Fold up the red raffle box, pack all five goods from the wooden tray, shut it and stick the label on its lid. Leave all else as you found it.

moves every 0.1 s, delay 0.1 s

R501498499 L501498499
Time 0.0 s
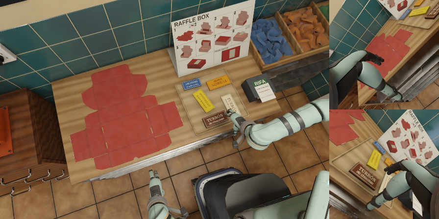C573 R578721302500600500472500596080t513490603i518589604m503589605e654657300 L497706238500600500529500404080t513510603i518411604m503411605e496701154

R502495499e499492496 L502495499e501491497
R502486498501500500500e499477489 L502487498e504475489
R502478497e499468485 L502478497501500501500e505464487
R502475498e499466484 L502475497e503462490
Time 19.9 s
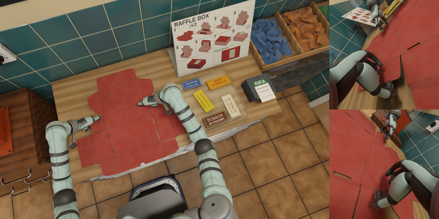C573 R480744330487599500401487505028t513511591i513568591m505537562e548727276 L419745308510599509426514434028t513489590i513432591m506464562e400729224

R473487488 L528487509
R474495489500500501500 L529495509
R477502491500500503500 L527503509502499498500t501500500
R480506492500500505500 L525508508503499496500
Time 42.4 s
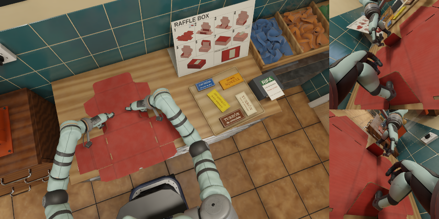C573 R472736323482598500402482503029t512511591i513568591m505537563e546728275 L433737308513598512427518433028t513489590i513432591m505464563e391721223

R525473508500500496500 L477473490497500503500
R511487503 L489486495t501500500
R503497500
hold
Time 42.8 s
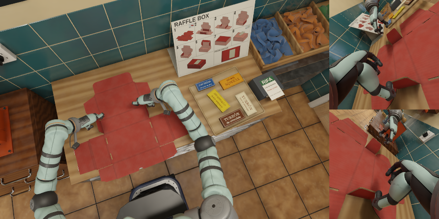C573 R479729326486599500401486503029t513511591i513568591m505537563e549724278 L426730306510599509427514433029t513489591i513432591m505464563e387716222

R500498499
hold
hold
R522500493 L487500480
R543502488 L474502462
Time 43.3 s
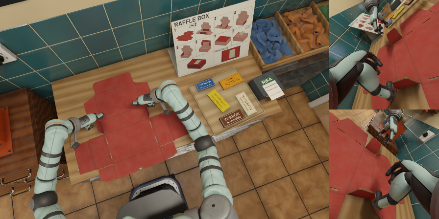C573 R479729326486599500401486503029t513511591i513568591m505537563e549724278 L426730306510599509427514433029t513489591i513432591m505464563e387716222

R550502486 L471502455
R552503486e538508486 L470503455e480506458
R551506487e536508483 L471506457e484506458
R550510487e534507480 L472510459e487505458
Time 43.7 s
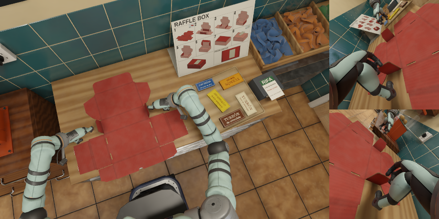C573 R499731320485599501401485503029t513511591i513568591m505537563e566728272 L414732288510599510427514433029t513489591i513432591m505464563e376719204

R547518487e530510476 L474518461
R541527488e523513473 L478528465
R529537491e509517474 L485537476
R516543495e497520478 L492541487
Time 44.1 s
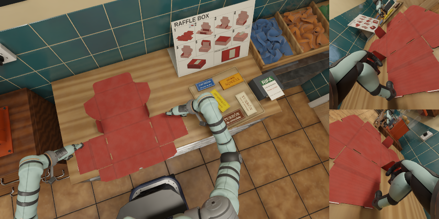C573 R521741315485599501401485503029t513511591i513568591m505537563e580735258 L402742270510599510427515433029t513489591i513432591m505464563e374725182

R507533498e493515486 L497531495
R501516499 L501515499
R497505498 L504505500
R494503496 L506503501
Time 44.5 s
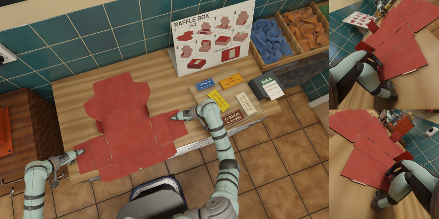C573 R523752314486599500401486503028t513511590i513568591m505537563e578740254 L400753268510599510427514433028t513489590i513432591m505464563e377729180

R493502497 L507503502t501500500
R494502498 L506503502
R496500499 L504501502
R496497499 L504497502
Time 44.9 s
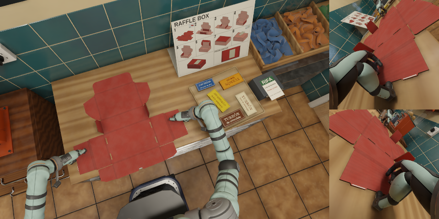C573 R522753313487599501401487503029t512511590i513568591m505537563e578740254 L402753269510599509427513433029t512489590i513432591m505464563e377729181

R494489498t502501500 L507490502t502499500
R491481496 L510482503
R489478494t503504499 L513478503t503496499
R488479493t504506497 L514479502
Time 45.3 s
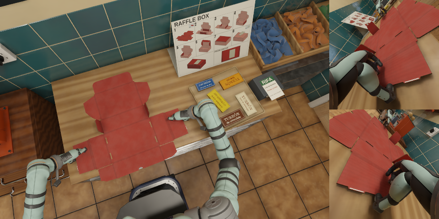C573 R520748313487599501401487503034t510506592i513568591m505537563e579737257 L404749270509599509427513433034t510494592i513432591m505464563e375726183

R485482493t506508497e494497508 L516482504t506492497
R483485493499500501500t507509496e492499507 L518485505t507491496
R482490493t508510496 L518489506t508489496
R485493495t508510496 L515492506t509489495
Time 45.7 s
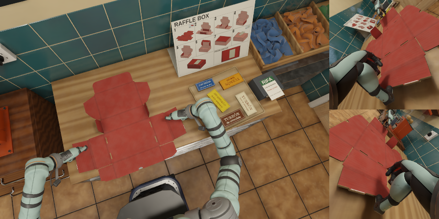C573 R516740311488599501401488503033t509507591i513568591m505537563e579735260 L408741271509599509427512433034t508494592i513432591m505464563e373723186

R498490500t508508497 L503490501t509492496
R512486505t506503498 L490486497
R512486503t501498500 L490486495t502502500
R505492498t497494502 L498492495t497506502
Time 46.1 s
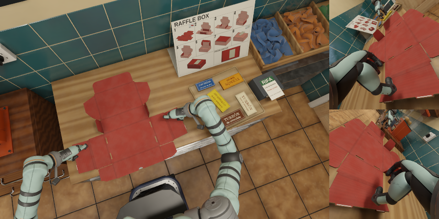C573 R516734312487599500401487503022t517517588i513568591m505537563e581731263 L407735272510599509427513433022t517482588i513432591m505464563e371719187

Rt496494502 Lt496506502
hold
Lt498502501
L500499500
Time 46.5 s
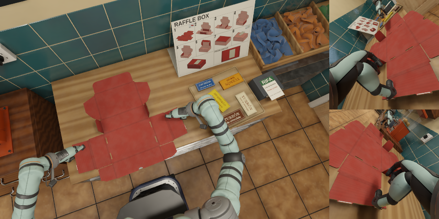C573 R517733311486599500401486503027t514512590i513568591m505537563e581731263 L407734271510599509427514433027t514488590i513432591m505464563e371719186

R501499500
L499499499
hold
R500499499
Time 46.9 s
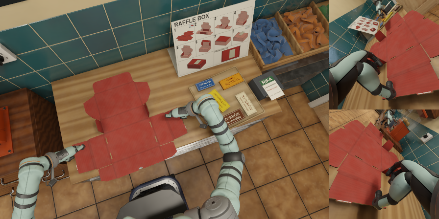C573 R517733312486599500401486503028t513511590i513568591m505537563e581730263 L407734271510599509427514433028t513489591i513432591m505464563e371719186

hold
L501498500
Lt500501501i500499502e503503503
Lt501504506i500495508m500499509
Lt502511512i502487513m499492527
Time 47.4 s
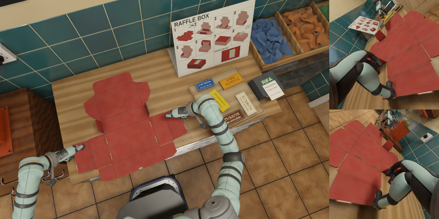C573 R517733312486599500401486503028t513511590i513568591m505537563e581730263 L407734271510599509427514433029t513489591i513431592m505464563e371720187

Lt501517512i503484511m498468540
Lt499518507i504487506m499449533
Lt499512501i503494501m499454517
Lt499505499i502497499m500476502
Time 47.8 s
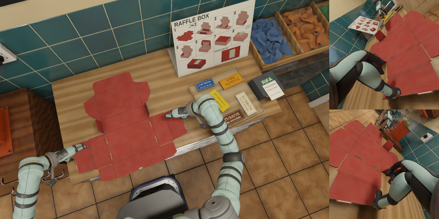C573 R517733312486599500401486503028t513511590i513568591m505537563e581730263 L407734271510599509427514433074t514507604i516413605m503428605e371720187

Lm500490499
hold
hold
Lt500501500
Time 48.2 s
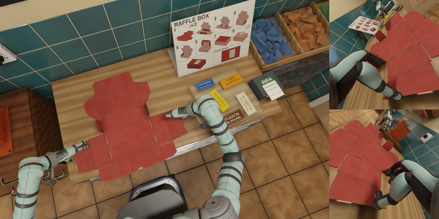C573 R517733312486599500401486503028t513511590i513568591m505537563e581730263 L407734271510599509427514433080t513510603i517414605m503411605e371720187

hold
hold
Rt500498503i500503505m500500503
Rt502493509i500509511m499504518
Rt500486513i502517513m498522536
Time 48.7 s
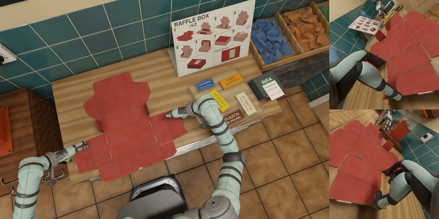C573 R517733312486599500401486503030t513510592i513570594m505536564e581730263 L407734271510599509427514433080t513511603i517414605m503411605e371720187

Rt499482510i503515508m498544538
Rt499486505i505511502m499545525
Rt500491500m500531509
Rt500496499m500518500
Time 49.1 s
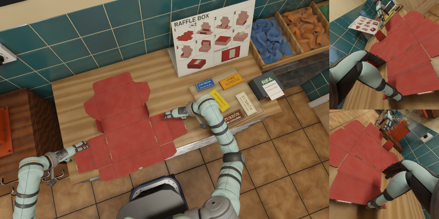C573 R517733312486599500401486503080t513491604i517588604m503581606e581730263 L407734271510599509427514433080t513511603i517414605m503411605e371720187

hold
Rt499499500m500505499
hold
hold
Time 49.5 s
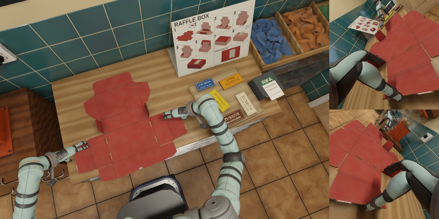C573 R517733312486599500401486503080t513489603i518589604m503590605e581730263 L407734271510599509427514433080t513511603i517414605m503411605e371720187

hold
hold
R501500499 L500500499
hold
Re494498496 Le504497499
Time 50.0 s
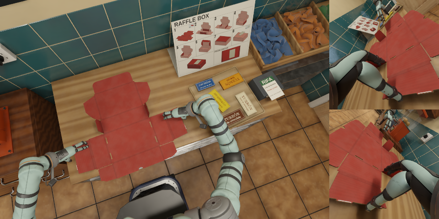C573 R517733312486599500401486503080t513489603i518589604m503590605e581731262 L407734271510599509427514433080t513511603i517414605m503411605e372720187

R500499499e491495492 L501499499e507494498
Re491492490 Le510493497
Re492491490 Le510493497
Re492489490 Le510492497
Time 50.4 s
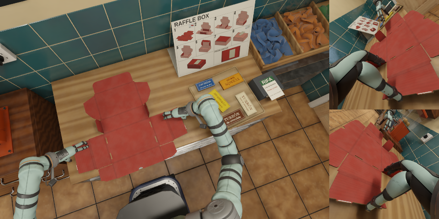C573 R517733312486599500401486503080t513489603i518589604m503590605e578727258 L407734271511599509427514433080t513511603i517414605m503411605e375717185

Re491489490 Le511491498
Re491488490 Le510490497
Re492488491 L500499499e510490498
R501498499e493489493 L500498499e509491498
